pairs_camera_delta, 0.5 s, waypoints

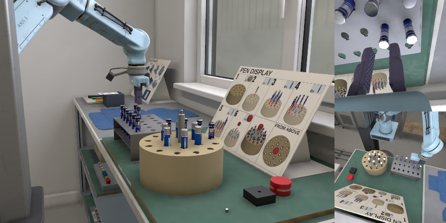R -105 -42 1122, 1 98 20, -36 -18 92, 23. Camera 350, 0 -98 -20

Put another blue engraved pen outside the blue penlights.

position x=+2 y=+32 z=+4 rotation rx=+0.0 ry=-0.1 rz=+0.0
